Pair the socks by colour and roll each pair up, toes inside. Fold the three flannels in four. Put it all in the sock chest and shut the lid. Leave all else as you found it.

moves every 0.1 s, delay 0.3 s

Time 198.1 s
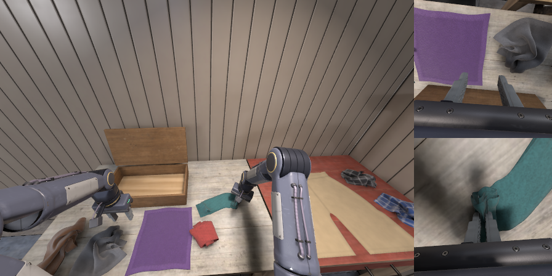C533 R545695369487599507413485547008e558571322 L416646321501600500400501493051e429539260

R495491500494494485500
R493490501494493485500
R492490501495493486500
R492491502495493486500
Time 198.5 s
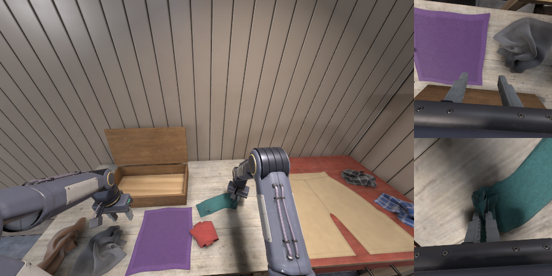C533 R543692369504600498409505540008e544571323 L416646321501600500400501493051e429539260

R492493502495493485500
R491496502495492485500
R491498501496492485500
R491500502497493485500
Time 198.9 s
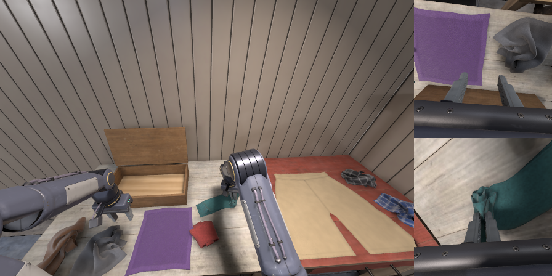C533 R540688370525596492408527530008e529573322 L416646321501600500400501493051e429539260

R491500502497494485500
R490501502497493485500
R491502502497493485500
R490504502498494486500
